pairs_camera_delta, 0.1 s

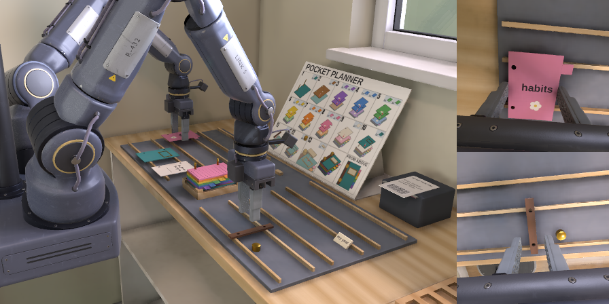R 43 121 1052, -1 94 35, 48 31 -82, 33. L -155 -60 1635, -1 94 34, 48 31 -82, 69. Base. Camera 552, 1 -94 -35

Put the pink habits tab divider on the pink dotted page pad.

R: position x=+1 y=+0 z=+1 | L: position x=+4 y=-30 z=-21 rotation rx=-0.1 ry=+0.0 rz=+0.0 grip=-8 | base forward=+0 left=+0 turn_left=+0.0
